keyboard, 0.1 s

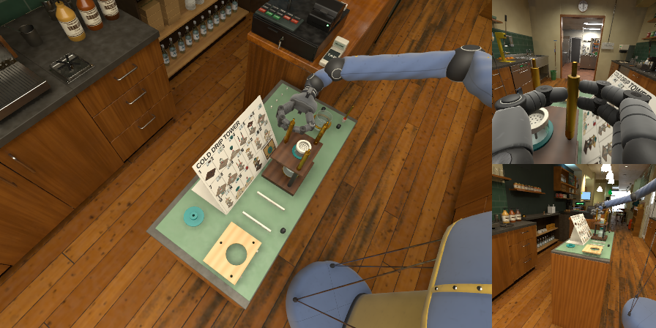R 223 768 569, -47 3 -88, -88 0 47, 14, tips 0 -21 158, 15 16 160, -15 16 160. Base. Camera 1910, 7 88 47, 100 -8 0

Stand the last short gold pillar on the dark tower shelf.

> f3 x14
